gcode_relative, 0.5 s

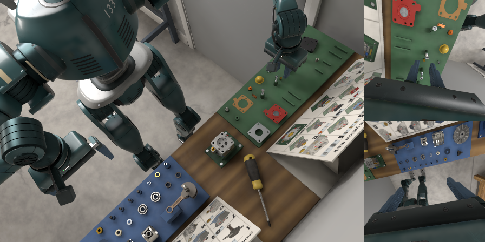R 348 -229 298, 0 0 -100, 0 -100 0, 110. L 410 362 66, 0 0 -100, -100 0 0, 26. Base. Camera 692 -94 888, -42 14 -89, 66 72 -20

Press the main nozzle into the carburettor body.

T2 G91 G1 X-0.5 Y4.5 Z-16.4
